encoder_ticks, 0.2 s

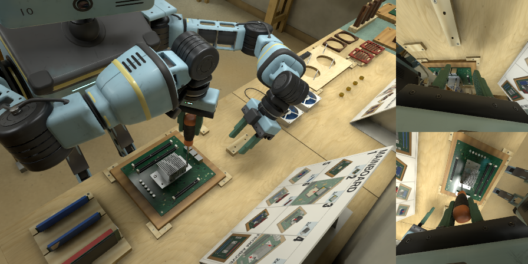R joints 139 0 -80 80 -72 101 -40, 445 79 205, -1 3 -100, -83 -55 -1, 29. L joints 118 54 -80 95 120 -86 -69, 501 226 93, -19 -50 -85, 94 -35 0, 53. Torso joints 359. Base. Camera 779 -249 721, -45 49 -75, 66 74 8
3627,2042,1135,2958,1224,3195,1597,29,3395,2667,1133,3132,3409,1066,1264,53,359,0,0,2048

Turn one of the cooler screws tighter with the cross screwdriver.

3626,2042,1134,2960,1223,3193,1598,0,3395,2666,1133,3131,3409,1066,1264,53,359,0,0,2048
